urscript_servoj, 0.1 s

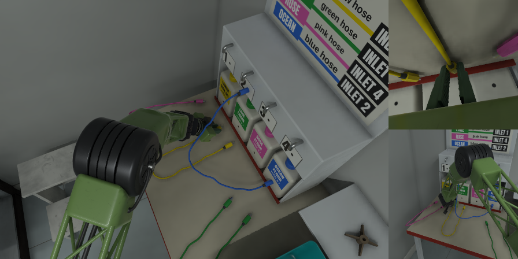R joints -5 62 85 86 -29 -51, 1107 -21 8, 54 -44 -72, 63 78 0, 16. Torso joints 705. Base. Camera 558 -154 1015, 44 19 -88, 39 -92 -1
servoj([-0.0919, 1.0892, 1.4815, 1.5071, -0.5084, -0.8866])
rq_move(215)
set_torso([0.705])
set_base([0.000, 0.000, 0.0000])

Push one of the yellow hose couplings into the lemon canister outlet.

servoj([-0.0953, 1.0703, 1.4938, 1.5196, -0.5101, -0.8978])
rq_move(254)
set_base([0.000, 0.000, -0.0001])
